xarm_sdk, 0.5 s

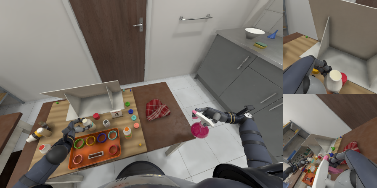R 341 -344 191, -39 92 -9, 92 38 -11, 50, tips 15 17 124, 23 77 125, 6 85 125, -10 43 56, -22 42 51. L 419 302 100, 55 -51 -66, -67 -74 0, 38, tips 16 -18 124, 23 -70 125, 6 -71 125, -10 -43 56, -22 -42 51. Base. Camera 127 -7 701, 63 -6 -77, -9 -100 0
right.set_servo_cartesian([340.9, -343.7, 190.5, -129.5, -82.0, 62.2])
right.set_gripper_position(440)
right.move_thumb(15.3, 16.7, 123.8)
right.move_index(23.3, 77.4, 125.3)
right.move_middle(5.7, 85.5, 125.0)
right.move_ring(-10.0, 42.6, 55.6)
right.move_little(-21.8, 41.9, 50.6)
left.set_servo_cartesian([418.7, 302.4, 99.8, 179.7, -48.8, -42.1])
left.set_gripper_position(335)
left.move_thumb(15.7, -18.0, 124.4)
left.move_index(23.5, -70.3, 125.4)
left.move_middle(5.5, -71.3, 124.9)
left.move_ring(-10.0, -42.9, 55.7)
left.move_little(-21.7, -41.5, 51.1)
base.move(0.0, 0.0, 0.0)

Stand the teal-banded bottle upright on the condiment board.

right.set_servo_cartesian([340.6, -343.8, 190.8, -129.5, -81.9, 62.2])
right.set_gripper_position(310)
right.move_thumb(16.7, 24.7, 123.2)
right.move_index(23.3, 71.4, 124.3)
right.move_middle(5.5, 83.0, 124.7)
right.move_ring(-10.3, 42.6, 55.6)
right.move_little(-21.4, 41.8, 50.6)
left.set_servo_cartesian([420.8, 302.1, 92.1, 177.5, -45.9, -40.4])
left.set_gripper_position(204)
left.move_thumb(17.6, -43.5, 117.9)
left.move_index(22.2, -57.9, 122.2)
left.move_middle(5.4, -58.5, 120.1)
left.move_ring(-10.1, -42.7, 55.7)
left.move_little(-21.2, -41.1, 51.5)
